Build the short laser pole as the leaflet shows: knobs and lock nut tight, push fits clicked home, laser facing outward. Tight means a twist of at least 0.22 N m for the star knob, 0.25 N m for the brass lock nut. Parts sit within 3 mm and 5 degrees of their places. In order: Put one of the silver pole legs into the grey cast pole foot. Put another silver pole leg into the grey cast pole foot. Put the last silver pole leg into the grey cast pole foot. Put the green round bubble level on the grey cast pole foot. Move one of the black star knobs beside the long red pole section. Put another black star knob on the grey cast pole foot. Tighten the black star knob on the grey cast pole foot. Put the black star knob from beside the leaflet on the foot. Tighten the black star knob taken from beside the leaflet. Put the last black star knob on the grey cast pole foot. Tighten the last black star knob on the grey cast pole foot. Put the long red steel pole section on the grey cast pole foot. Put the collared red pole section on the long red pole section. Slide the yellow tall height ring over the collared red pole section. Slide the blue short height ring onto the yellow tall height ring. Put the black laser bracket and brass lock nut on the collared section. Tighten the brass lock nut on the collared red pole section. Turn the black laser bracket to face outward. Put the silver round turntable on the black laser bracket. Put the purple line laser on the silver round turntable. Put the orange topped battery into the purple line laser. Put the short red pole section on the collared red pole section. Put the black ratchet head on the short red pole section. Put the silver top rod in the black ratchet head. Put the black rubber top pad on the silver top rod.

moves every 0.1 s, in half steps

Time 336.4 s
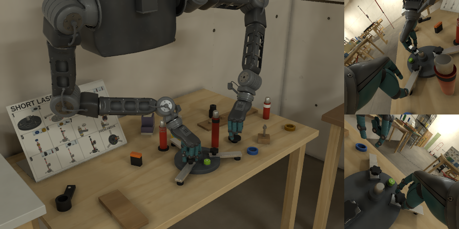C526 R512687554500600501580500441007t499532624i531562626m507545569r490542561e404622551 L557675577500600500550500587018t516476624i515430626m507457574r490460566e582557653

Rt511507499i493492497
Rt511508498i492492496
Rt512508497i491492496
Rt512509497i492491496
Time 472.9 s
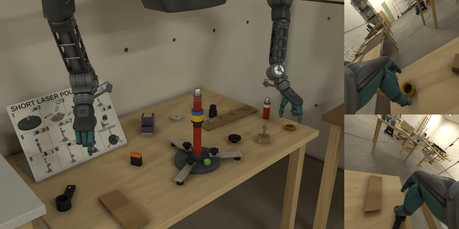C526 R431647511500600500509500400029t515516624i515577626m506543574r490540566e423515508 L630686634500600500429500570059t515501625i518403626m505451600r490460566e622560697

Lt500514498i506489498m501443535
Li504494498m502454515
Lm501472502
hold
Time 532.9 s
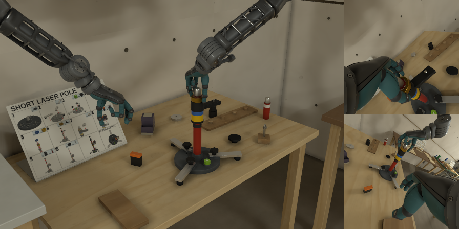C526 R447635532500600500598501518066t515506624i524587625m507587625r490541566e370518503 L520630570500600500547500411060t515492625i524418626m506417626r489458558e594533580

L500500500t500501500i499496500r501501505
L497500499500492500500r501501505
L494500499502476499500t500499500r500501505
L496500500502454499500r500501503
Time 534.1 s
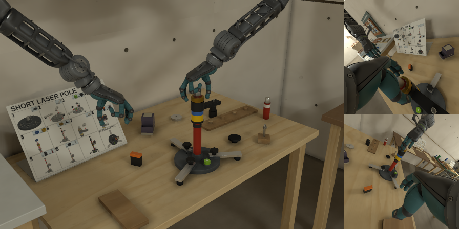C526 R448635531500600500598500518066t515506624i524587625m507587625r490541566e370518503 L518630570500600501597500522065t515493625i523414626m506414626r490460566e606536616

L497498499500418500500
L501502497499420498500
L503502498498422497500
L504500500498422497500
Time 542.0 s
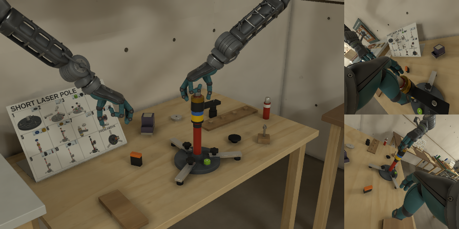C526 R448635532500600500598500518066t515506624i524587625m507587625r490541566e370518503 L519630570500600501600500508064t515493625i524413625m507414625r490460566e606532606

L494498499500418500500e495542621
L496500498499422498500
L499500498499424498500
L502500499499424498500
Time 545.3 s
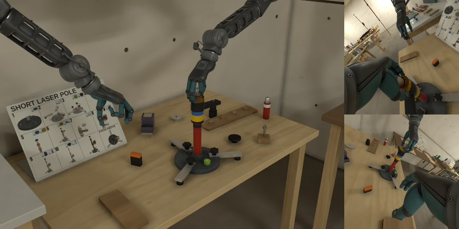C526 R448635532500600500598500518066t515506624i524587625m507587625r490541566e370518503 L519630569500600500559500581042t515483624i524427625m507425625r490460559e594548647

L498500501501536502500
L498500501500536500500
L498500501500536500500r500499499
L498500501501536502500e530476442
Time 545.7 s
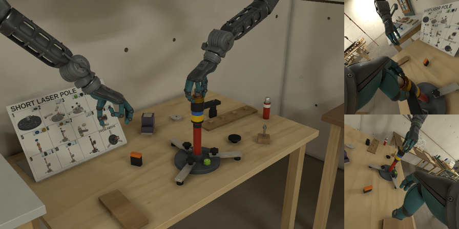C526 R448635532500600500598500518066t515506624i524587625m507587625r490541566e370518503 L519630570500600500579500562042t515483624i524427625m507425625r490458556e600544638

L499500503501536502500
L499500503500536500500
L498500501502536499500
L498500501503536501500
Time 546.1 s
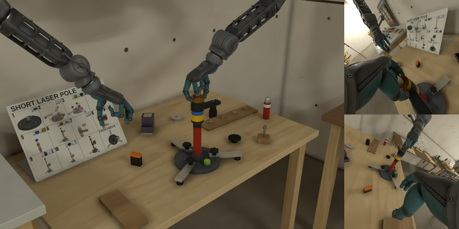C526 R448635532500600499598500518066t515506624i524587625m507587625r490541566e370518503 L519630570500600500593499538042t515483624i524427625m507425625r490458556e605539625

L499500503501536502500
L499500503500536500500
L499500503500536500500
L501500502500538500500e499488453
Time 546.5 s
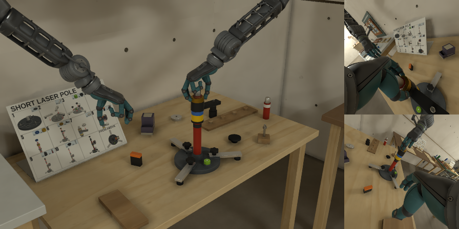C526 R448635531500600499598500518066t515506624i524587625m507587625r490541566e370518503 L519630570500600500599500511041t514483624i524427625m507425625r490458556e607533611

L500498500503538501500t503479496r500499500e495498465
L498498501503536501500e493498466
L498500501500536500500e491496463
L499500503500536500500e491496463
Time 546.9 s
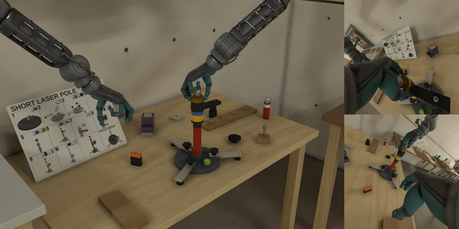C526 R448635532500600500598501518066t515506624i524587625m507587625r490541566e370518503 L519630570500600500599500484042t516483624i524427625m506426625r490457556e605533604

L499500503500536500500
L499500503500536500500
L499500503500536500500
L499500503503536501500
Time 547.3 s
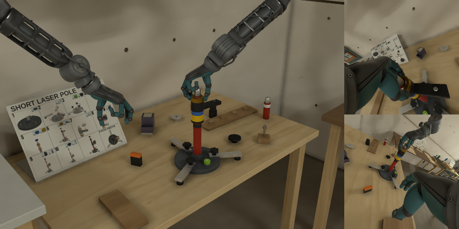C526 R448635531500600499598501518066t515506624i524587625m507587625r490541566e370518503 L519630570500600500591500458042t516483624i524427625m506426625r490457556e603533597

L501500502503536501500
L499500503500536500500
L499500503500536500500e484496463
L501500502500536500500
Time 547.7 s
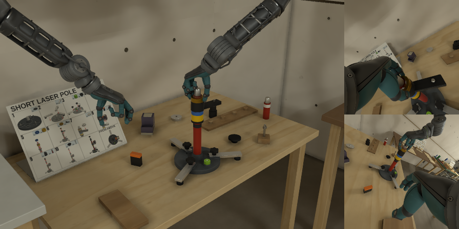C526 R448635531500600499598501518066t515506624i524587625m507587625r490541566e370518503 L520630570500600500576500435042t516483624i524427625m506426625r490457556e600533589

L501500502500536500500
L500500504502536499500
L500500504502538499500
L502500503500534500500
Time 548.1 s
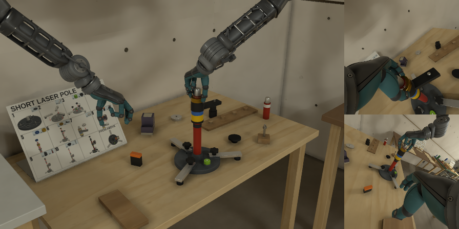C526 R447635531500600499598501518066t515506624i524587625m507587625r490541566e370518504 L520631570500600500555500416042t516483624i524428625m506426625r490457556e596533582

L502498503500526500500t500479496i499509498
L500498504502516499500
hold
L499498503500502500500
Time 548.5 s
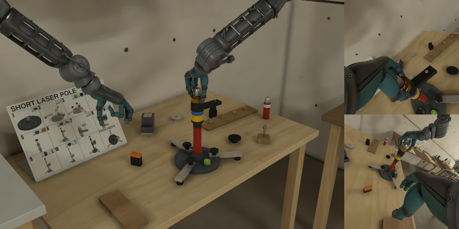C526 R447635531500600499598501518066t515506624i524587625m507587625r490541566e370518504 L520630570500600500546500411042t515484624i524428625m506426625r490457556e594533579

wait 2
Lt501488498i499505499m500505499
Lt500499500i500501500m500501500
Lt500502500i500498500m500498500
Lt500503500i500496500m500496500
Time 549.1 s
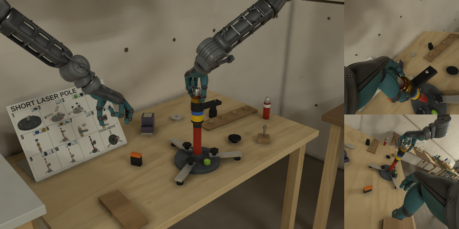C526 R448635532500600500598501518066t515506624i524587625m507587625r490541566e370518504 L520630570500600500546500411046t515487624i524427625m506425625r490457556e594533579

Lt500507500i500489500m500489500r500501502
Lt500509500i500488500m500489500r500501505
Lt500505500r500503506
Lt500501500r500502506
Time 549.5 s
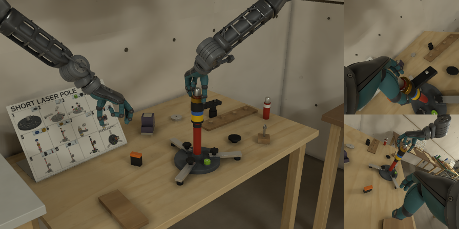C526 R447635532500600500598501518066t515506624i524587625m507587625r490541566e370518504 L520630570500600500546500411065t515494624i524415625m507414625r490459562e594533579

Lr500501505
Lt500499500
L500500500500490500500
L500502500500472500500e516498518
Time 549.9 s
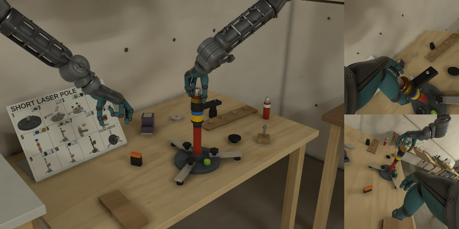C526 R447635532500600500598501518066t515506624i524587625m507587625r490541566e370518504 L520630570500600500551500414065t515493624i524414625m507413625r490460566e594533580

L500502500500450500500e526498538
L500500500500428500500e537500564
L498500501500414500500e542500580
L497500499500408500500e538500584
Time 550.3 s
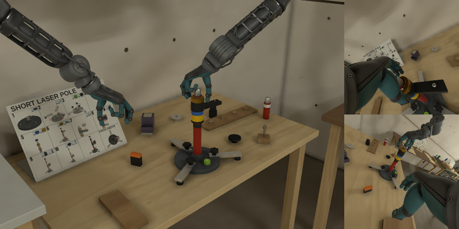C526 R448635532500600500598500518066t515506624i524587625m507587625r490541566e370518503 L519631570501600501589500454065t515493624i524414625m506413625r490460566e601532592

L496498498500408500500e532498586
L496498498498408501500e524504591
L497500499498410501500e510530619
L497500499498412501500e492548639
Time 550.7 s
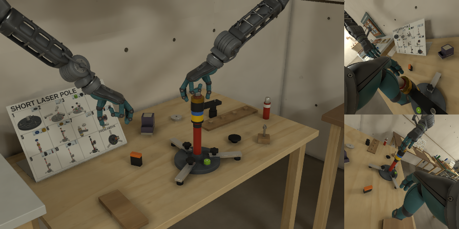C526 R448635532500600500598500518066t515506624i524587625m507587625r490541566e370518503 L519630570500600501598500521065t515493624i524414625m506413625r490460566e606535613

L499500498500412500500
L501500497499416498500
L501502497499422498500
L502502499499434498500
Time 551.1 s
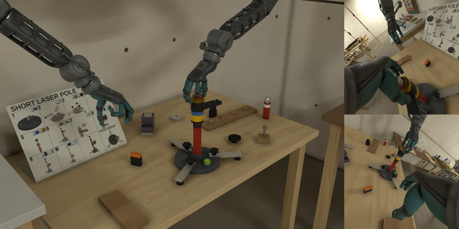C526 R447635532500600500598501518066t515506624i524587625m507587625r490541566e370518503 L519630569499600502568499573065t515493624i524414625m506413625r490460566e598545640

L503502498498448497500
L503500498496470498500
L500500500
hold
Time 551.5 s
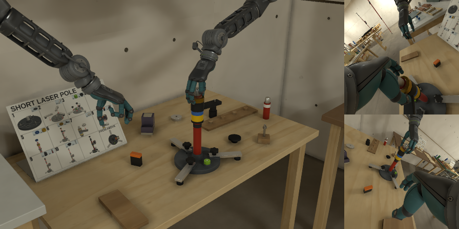C526 R448635532500600500598500518066t515506624i524587625m507587625r490541566e370518503 L519630569500600500554500584065t515493624i524414625m506413625r490460566e593549649

hold
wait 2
Lt500495500i500506500m500505500
hold
Lt500495500i500506500m500505500
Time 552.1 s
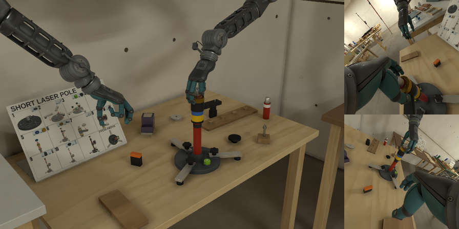C526 R447635532500600500598501518066t515506624i524587625m507587625r490541566e370518503 L519630569500600500554500584057t515490624i524419625m506417625r490460566e592549649

Lt500496500i500505500m500505500
Lt500496500i500505500m500505500
Lt500496500i500505500m500505500
Lt500496500i500505500m500505500
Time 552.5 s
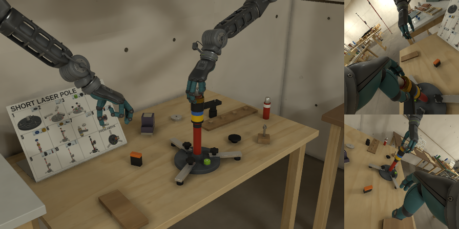C526 R448635532500600500598501518066t515506624i524587625m507587625r490541566e370518503 L519630569500600500554500584047t515486624i524425625m506423625r490460566e592549649

Lt500501500i500504500m500505500
Li499500500m500505500
Lt501492499i499502500m500503499
Lt501483498i499505499m500505498r500500497
Lt502477496i499509498m500508497
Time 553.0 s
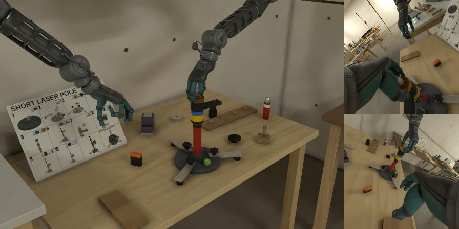C526 R448635532500600500598501518066t515506624i524587625m507587625r490541566e370518503 L519630569500600500554500584043t515485624i523427625m506426625r490460565e592549649

L500500500500504500500t501479496i499509498r500500497
L500500500500510500500t501479496i499511498m499511497r500500497
L500500500500516500500
L500500500500524500500r500500497
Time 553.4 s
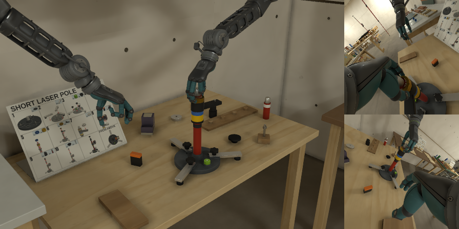C526 R447635532500600500598501518066t515506624i524587625m507587625r490541566e370518503 L519630569500600500559500580042t515484624i523427625m506426625r490460561e594548647

L500500500500530500500
L501500502500532500500r500499497
L500500500501530502500
L500500500503530501500
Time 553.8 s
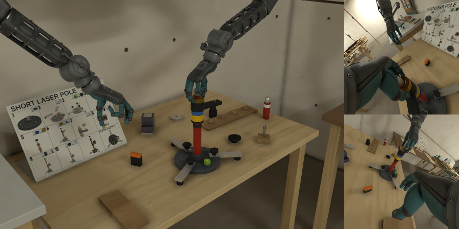C526 R447635532500600500598500518066t515506624i524587625m507587625r490541566e370518503 L519630569500600500576500565042t515484624i524428625m506426625r490459557e599545639

L500500500502532499500t500479496r500499499
L500500500500532500500
L500500500500530500500
L501500502500530500500r500499499
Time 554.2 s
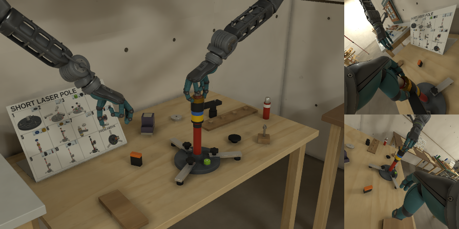C526 R448635532500600500598500518066t515506624i524587625m507587625r490541566e370518503 L519630570500600500589500545042t515484624i524428625m506426625r490458557e603541629

L500500500501530502500e515476444
L500500500501530502500e513476442
L500500500500530500500
L498500501500532500500
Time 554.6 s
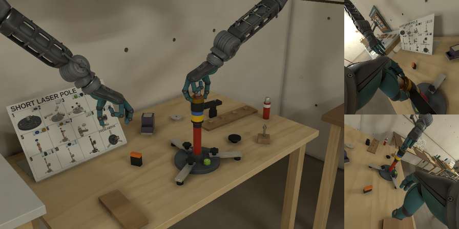C526 R448635532500600500598500518066t515506624i524587625m507587625r490541566e370518503 L519631570500600500597500524042t515484624i524428625m506426625r490457556e606536618

L498500501502532499500
L500498500502530499500
L500500500500530500500
L500500500500530500500
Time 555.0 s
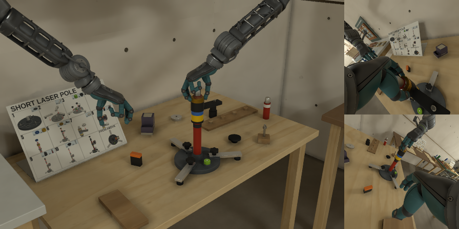C526 R448635532500600500598501518066t515506624i524587625m507587625r490541566e370518503 L519631570500600500600500501042t515484624i524428625m506427625r490457556e606534608

L500498500501530502500
L500500500501532502500
L500500500500532500500
L501500502500530500500
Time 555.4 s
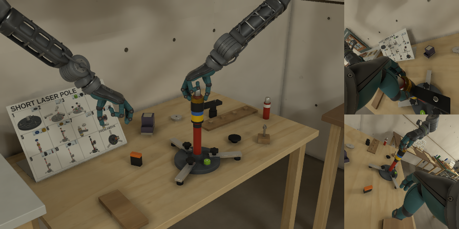C526 R448635532500600500598501518066t515506624i524587625m507587625r490541566e370518503 L519631570500600500597500477042t515484624i524428625m506427625r490457556e605533601

L501500502500530500500
L500500500500530500500t499479496m501510497e489496464
L500500500500530500500
L500500500500530500500
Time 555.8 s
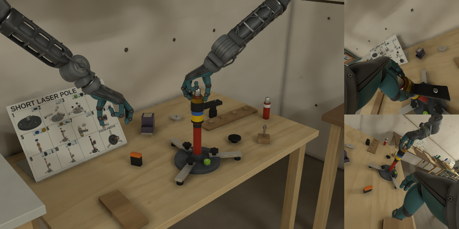C526 R448635532500600499598501518066t515506624i524587625m507587625r490541566e370518503 L519631570500600500590500456042t514484624i524428625m507426625r490457556e603533595

L500500500500530500500
L500500500502530499500
L500500500502532499500
L500500500500532500500
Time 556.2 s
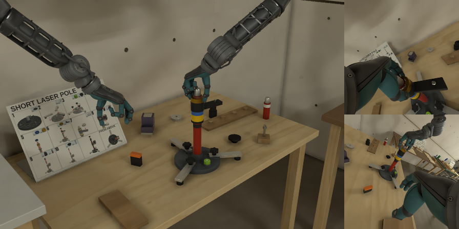C526 R448635532500600500598501518066t515506624i524587625m507587625r490541566e370518503 L520631570500600501577500436042t514484624i524428625m507426625r490457556e600533589

L500500500500530500500
L500498500500530500500
L500498500500530500500t502479496e483494468
L500500500500530500500
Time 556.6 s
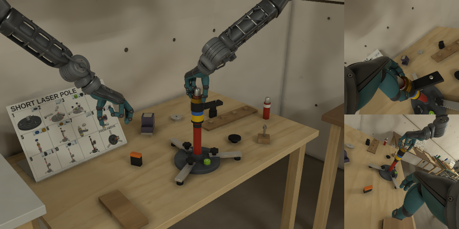C526 R448635532500600500598501518066t515506624i524587625m507587625r490541566e370518503 L520631570500600500560500420042t514484624i524428625m507426625r490457556e596533583

L500500500500528500500
L501500502500522500500
L501500502500514500500
hold
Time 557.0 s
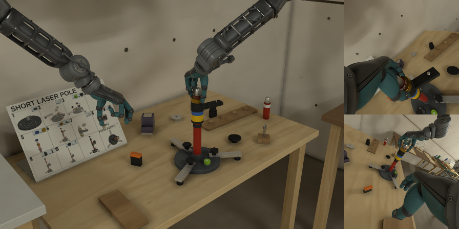C526 R447635531500600500598501518066t515506624i524587625m507587625r490541566e370518503 L520631570500600500547500412042t516484624i524428625m507427625r490457556e594533579

hold
Lt499484497i499507498m500507498
Lt500494500i500503500m500502500
Lt500501500i500499500m500499500
Lt500503500i500497500m500497500
Lt500504500i500495500m500495500
Lt500510500i500487500m500488500r500502504
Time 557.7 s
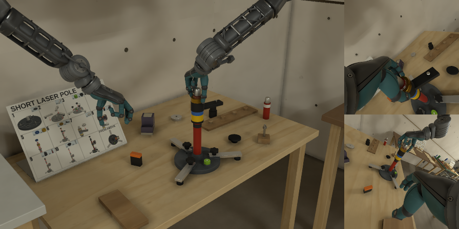C526 R448635532500600500598501518066t515506624i524587625m507587625r490541566e370518503 L520631570500600500546500411049t515488625i524425625m507423625r490457556e594533579

Lt500507500m500490500r500503506
Lt500503500i500493500r500502508
hold
Lt500499500r500500504
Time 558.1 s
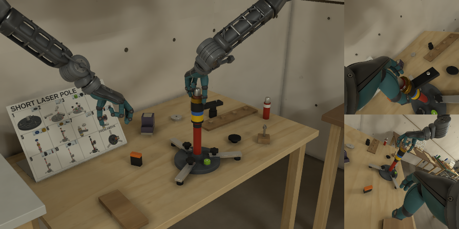C526 R447635532500600500598501518066t515506624i524587625m507587625r490541566e370518503 L520631570500600500546500411065t515494625i524414625m507414625r490460564e594533579

hold
hold
R520490509 L507486503499500503500
R542476519 L514474508499498506500
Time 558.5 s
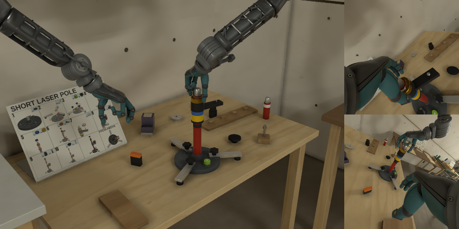C526 R450633533500600500598501518066t515506624i524587625m507587625r490541566e370519503 L520629571499600500546500411065t515493625i524414625m507414625r490460566e594532579

R564462526 L534472517493498511500
R575454533 L549478526489498521500
R583450538 L561490533487498525500e558470593
R583452538 L559504534485500526500e545488606
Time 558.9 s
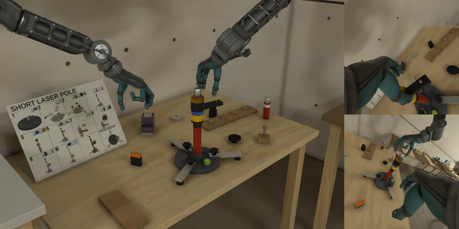C526 R467623540500600499598501518066t515506624i524587625m507587625r490541566e373526503 L531625576484598491548500412065t515493625i524414625m507414625r490460566e605526594

R583456538 L551522529488500522500e527510604
R585460541502500499500 L544538525492500517500
R589466541 L530552514495500510500
R590474543 L518558506
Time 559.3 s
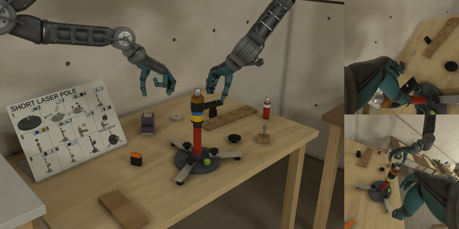C526 R486615549500600500598500518066t515506624i524587625m507587625r490541566e379543509 L539634580473595486548500412065t515493625i524414625m507414625r490460566e609529611

R591482547 L510550505
R588486547 L508534505
R570490537 L504518502
R545492524
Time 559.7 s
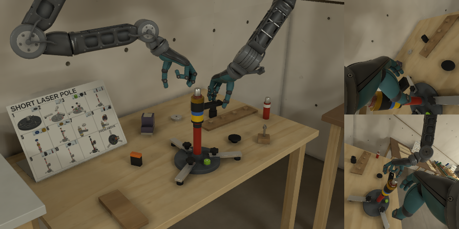C526 R502613558500600500598500518066t515506624i524587625m507587625r490541566e393563520 L540640581473595486547500412065t515493625i524414625m507414625r490460566e607533610

R521496511
hold
hold
hold
hold
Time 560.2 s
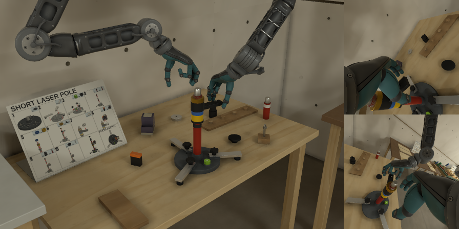C526 R504612559500600500598500518066t515506624i524587625m507587625r490541566e396565522 L540640581473595485547500412065t515493625i524414625m507414625r490460566e607533610

Lt500496500i500505500m500505500
hold
Lt500496500i500505500m500505500
Lt500496500i500505500m500505500
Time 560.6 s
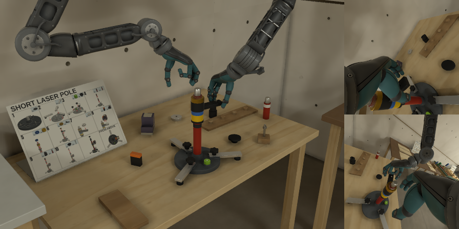C526 R504612559500600500598500518066t515506624i524587625m507587625r490541566e395565522 L540640581473595485548500412055t515489625i524419625m507419625r490460566e607533610

Lt500496500i500505500m500505500
Lt500496500i500505500m500505500
Lt500496500i500505500m500505500
Lt499496500i500505500m500505500
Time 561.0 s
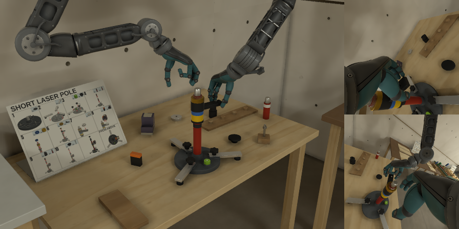C526 R504612559500600500598500518066t515506624i524587625m507587625r490541566e395565522 L540640581473595485548500412044t515484625i524426625m507426625r490460566e607533610

Lt499496500i500505500m500505500
Lt500495500i500505500m500505500
Lt500495500i500505500m500505500
Lt500495500i500505500m500506500
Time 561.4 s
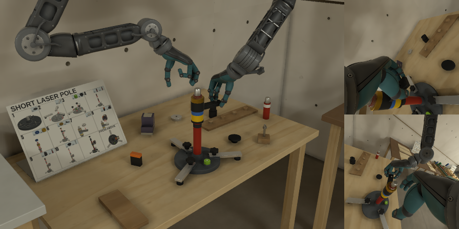C526 R504612559500600500598500518066t515506624i524587625m507587625r490541566e395565522 L540640581473595485548500412032t515479625i524432626m507432626r490460566e607533610

Lt500495500i500506500m500506500
Lt500495500i500506500m500506500
Lt500498499i500501499m500502499
Lt501491498i499503499m499504498r500500499
Lt501484496i499506498m499506497r500500497
Lt501482495i499509497m499509496
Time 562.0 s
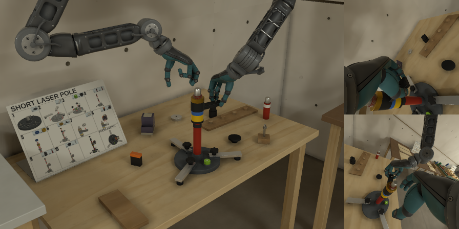C526 R504612559500600500598500518066t515506624i524587625m507587625r490541566e395565522 L540640581473595486547500412026t515476624i524435626m506435626r490460564e607533610

Lr500500497
Li498510497m500510496r500500497
Lt502483496
Lr500500497
hold
Li499509498m499509497r500499497
